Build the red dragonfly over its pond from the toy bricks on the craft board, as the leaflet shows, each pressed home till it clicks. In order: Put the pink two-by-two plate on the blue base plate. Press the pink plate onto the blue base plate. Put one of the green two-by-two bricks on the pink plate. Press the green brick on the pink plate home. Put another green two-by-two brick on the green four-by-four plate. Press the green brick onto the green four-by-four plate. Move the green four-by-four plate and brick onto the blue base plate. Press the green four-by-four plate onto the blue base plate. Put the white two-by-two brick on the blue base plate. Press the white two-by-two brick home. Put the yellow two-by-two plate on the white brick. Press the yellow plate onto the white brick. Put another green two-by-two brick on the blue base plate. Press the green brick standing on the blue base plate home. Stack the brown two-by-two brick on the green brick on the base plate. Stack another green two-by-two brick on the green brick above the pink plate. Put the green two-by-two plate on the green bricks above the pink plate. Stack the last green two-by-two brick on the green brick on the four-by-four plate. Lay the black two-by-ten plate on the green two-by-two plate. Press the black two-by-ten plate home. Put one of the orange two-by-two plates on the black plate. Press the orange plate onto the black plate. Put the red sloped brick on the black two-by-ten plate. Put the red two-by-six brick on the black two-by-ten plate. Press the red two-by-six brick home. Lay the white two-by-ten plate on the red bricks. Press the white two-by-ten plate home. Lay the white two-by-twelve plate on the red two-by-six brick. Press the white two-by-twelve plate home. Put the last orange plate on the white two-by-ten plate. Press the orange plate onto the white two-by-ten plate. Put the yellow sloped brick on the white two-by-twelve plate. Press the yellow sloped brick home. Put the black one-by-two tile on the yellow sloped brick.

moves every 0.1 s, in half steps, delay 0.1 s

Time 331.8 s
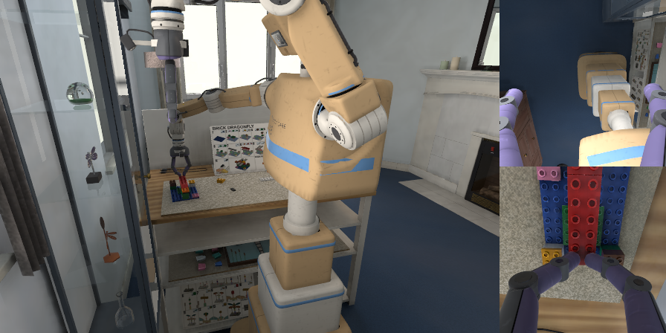C522 R415638580501600500405501470004t500489646i500510646e462548571 L461530397496600499476500597126t500575646i500426647e517475397

R506518499
R506520499t500502499
Rt500504499
hold
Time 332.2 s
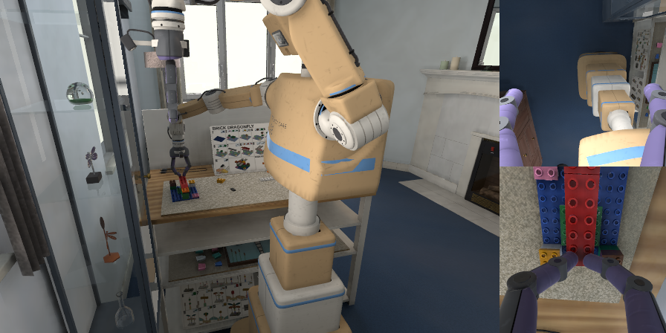C522 R414639580500600500405500470005t500487647i500508644e462549570 L462531396496600499476500597126t500575646i500426647e517475397

R508502500t500505498i500503503
R508488500t500506498i500503504
R508482498
R505482497i500502502
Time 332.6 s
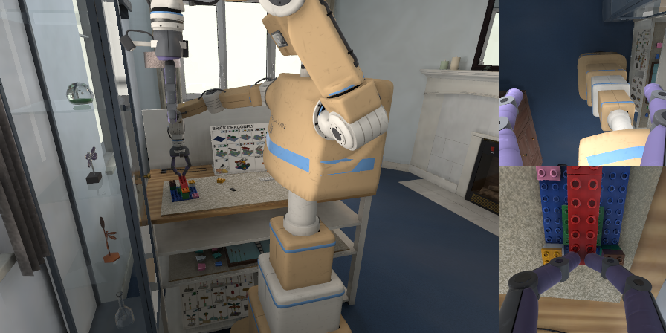C522 R415638580501600500405501470003t500491646i500511647e462549571 L461531397496600498476501597126t500575646i500426647e517476397

R507486496t500499500i500499499
Rt500498501
Rt500498501
hold
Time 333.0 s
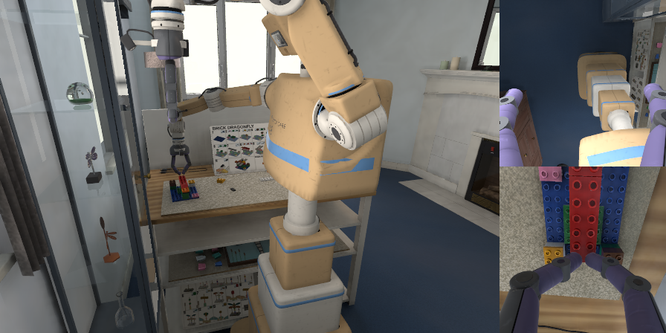C522 R415636580501600500405501470003t500491646i500510647e463547572 L461530397496600499476500597126t500575646i500426647e517475397

Rt500499500
R505486497
R505478497
R505480497
